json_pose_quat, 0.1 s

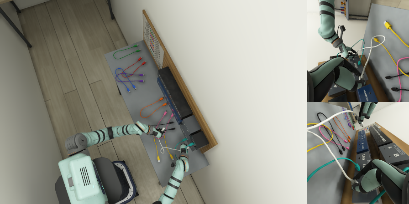R 674 -44 971, 44 2 -90, 36 91 20, 1, tips 6 27 105, 14 44 106, 5 38 53. L 572 125 1025, 66 25 -71, -35 94 0, 2, tips 13 -29 104, 14 -48 106, 5 -38 53. Base. Camera 332 -170 2576, 17 31 -94, 90 -43 2
{"right": {"position": [0.674, -0.044, 0.971], "rotation": [0.217, 0.202, 0.953, 0.057], "gripper": 0.001, "thumb": [0.006, 0.027, 0.105], "index": [0.014, 0.044, 0.106], "middle": [0.005, 0.038, 0.053]}, "left": {"position": [0.572, 0.125, 1.025], "rotation": [0.377, -0.165, 0.909, 0.067], "gripper": 0.002, "thumb": [0.013, -0.029, 0.104], "index": [0.014, -0.048, 0.106], "middle": [0.005, -0.038, 0.053]}, "base": [0.000, 0.000, 0.000]}

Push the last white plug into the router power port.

{"right": {"position": [0.679, -0.043, 0.970], "rotation": [0.220, 0.200, 0.953, 0.056], "gripper": 0.000, "thumb": [0.013, 0.043, 0.100], "index": [0.017, 0.030, 0.099]}, "left": {"position": [0.572, 0.124, 1.025], "gripper": 0.000, "thumb": [0.014, -0.040, 0.100], "index": [0.015, -0.036, 0.101], "middle": [0.005, -0.037, 0.053]}}
